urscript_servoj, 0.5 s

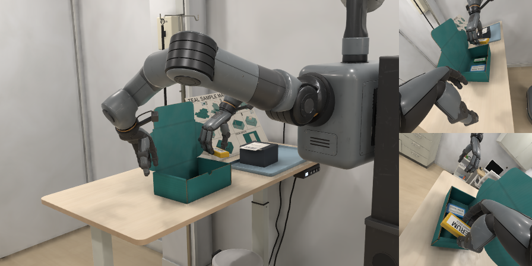R joints 69 45 -64 101 90 -56 -15, 555 37 1012, -2 0 -100, 18 98 0, 30, tips 16 23 123, 26 69 124, 6 69 125, -15 69 121. L joints 4 114 -15 112 143 -46 -42, 466 373 1038, -12 -13 -98, -73 68 1, 70, tips 17 -3 124, 28 -90 125, 6 -90 125, -16 -90 121. Torso joints 701. Base. Camera -587 1022 1392, 76 -61 -21, -63 -78 -3
servoj([1.1960, 0.7876, -1.1166, 1.7687, 1.5759, -0.9853, -0.2548]) # right
rq_move(175) # right
set_thumb([0.016, 0.023, 0.123]) # right
set_index([0.026, 0.069, 0.124]) # right
set_middle([0.006, 0.069, 0.125]) # right
set_ring([-0.015, 0.069, 0.121]) # right
servoj([0.0686, 1.9898, -0.2638, 1.9508, 2.4887, -0.8080, -0.7260]) # left
rq_move(69) # left
set_thumb([0.017, -0.003, 0.124]) # left
set_index([0.028, -0.090, 0.125]) # left
set_middle([0.006, -0.090, 0.125]) # left
set_ring([-0.016, -0.090, 0.121]) # left
set_torso([0.701])
set_base([0.000, 0.000, 0.0000])

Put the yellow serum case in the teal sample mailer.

servoj([1.2953, 0.3229, -1.1470, 1.2813, 1.6993, -1.0663, -0.6770]) # right
rq_move(215) # right
set_thumb([0.019, 0.049, 0.115]) # right
set_index([0.025, 0.055, 0.120]) # right
set_middle([0.006, 0.060, 0.122]) # right
set_ring([-0.015, 0.065, 0.120]) # right
servoj([0.0673, 1.9871, -0.2622, 1.9536, 2.4835, -0.8060, -0.7217]) # left
rq_move(67) # left
set_thumb([0.017, -0.004, 0.123]) # left
set_index([0.027, -0.090, 0.125]) # left
set_torso([0.702])
set_base([0.000, 0.000, -0.0001])
